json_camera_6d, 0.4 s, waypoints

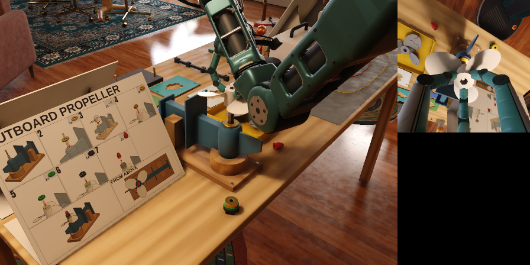R 84 -110 924, 0 84 55, -70 39 -60, 30, tips 0 -23 152, 20 12 151, -21 12 152. Base. Camera 674, 0 -83 -55
{"arm": {"position": [0.084, -0.110, 0.924], "rotation": [0.715, 0.383, -0.585, -0.699, 0.394, -0.597], "gripper": 0.030, "thumb": [0.000, -0.023, 0.152], "index": [0.020, 0.012, 0.151], "middle": [-0.021, 0.012, 0.152]}, "base": [0.000, 0.000, 0.000]}

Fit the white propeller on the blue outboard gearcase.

{"arm": {"position": [0.084, -0.101, 0.930], "rotation": [0.692, 0.395, -0.604, -0.722, 0.381, -0.578], "gripper": 0.015, "thumb": [0.000, -0.003, 0.142], "index": [-0.002, -0.004, 0.137], "middle": [0.002, -0.004, 0.138]}, "base": [0.000, 0.000, 0.000]}
